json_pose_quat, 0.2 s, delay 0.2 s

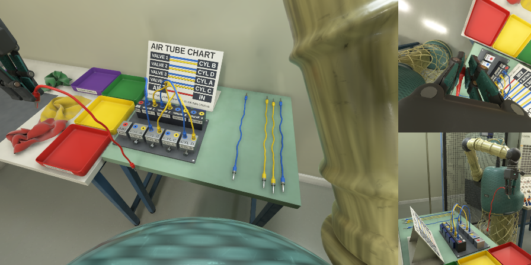R 465 405 1202, 0 1 -100, 99 -15 0, 12. Camera 127 2 1453, 65 1 -76, 2 -100 0
{"arm": {"position": [0.465, 0.405, 1.202], "rotation": [0.002, -0.757, -0.653, -0.004], "gripper": 0.012}}

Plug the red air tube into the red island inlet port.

{"arm": {"position": [0.465, 0.407, 1.197], "rotation": [-0.001, -0.760, -0.650, -0.001], "gripper": 0.000}}
